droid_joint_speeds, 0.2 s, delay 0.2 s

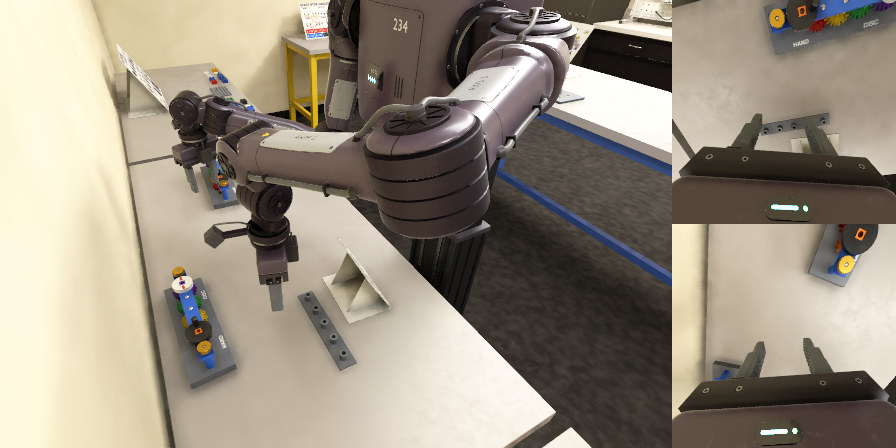R joints 6 3 21 103 3 -110 44, 445 -376 170, 0 1 -100, -93 -37 0, 55. L joints 85 31 -105 106 -74 -9 148, 412 97 182, 1 0 -100, -28 -96 0, 62. Torso joints 873. Base. Camera 538 578 699, -37 -71 -60, -89 46 0

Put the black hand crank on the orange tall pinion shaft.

[0.00, 0.00, 0.00, 0.00, 0.00, 0.00, 0.00, 0.50, 0.00, 0.01, 0.00, 0.02, 0.01, -0.02, 0.03, 0.44, 0.000, 0.000, 0.000, 0.00]
